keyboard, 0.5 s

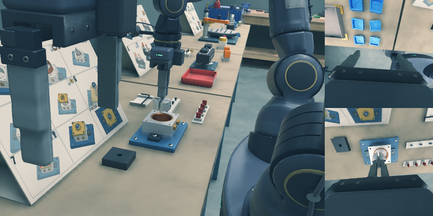R 20 273 814, 0 100 0, 28 0 96, 9. L -65 118 268, 0 100 0, 28 0 96, 110. Base. Camera 402, 2 36 93, 100 -7 0

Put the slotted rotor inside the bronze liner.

R> d2 f16 w4 x9
